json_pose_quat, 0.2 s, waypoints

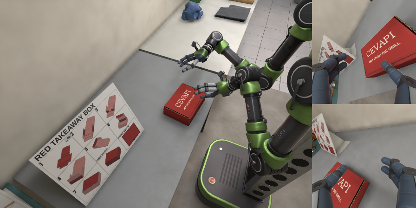R 539 -126 158, 64 56 -52, 48 -83 -30, 80, tips 0 -49 145, 12 48 146, -12 48 146. L 389 31 155, 84 27 -47, -29 -51 -81, 80, tips 0 49 146, 12 -48 146, -12 -48 146. Base. Camera 305 713 847, 28 -58 -76, -90 -43 0
{"right": {"position": [0.539, -0.126, 0.158], "rotation": [0.251, -0.858, -0.155, -0.420], "gripper": 0.080, "thumb": [0.000, -0.049, 0.145], "index": [0.012, 0.048, 0.146], "middle": [-0.012, 0.048, 0.146]}, "left": {"position": [0.389, 0.031, 0.155], "rotation": [0.347, -0.781, 0.355, -0.378], "gripper": 0.080, "thumb": [0.000, 0.049, 0.146], "index": [0.012, -0.048, 0.146], "middle": [-0.012, -0.048, 0.146]}, "base": [0.000, 0.000, 0.000]}

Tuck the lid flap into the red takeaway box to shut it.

{"right": {"position": [0.540, -0.130, 0.160], "rotation": [0.248, -0.859, -0.148, -0.424]}, "left": {"position": [0.394, 0.048, 0.171], "rotation": [0.398, -0.769, 0.322, -0.383]}, "base": [0.000, 0.000, -0.001]}
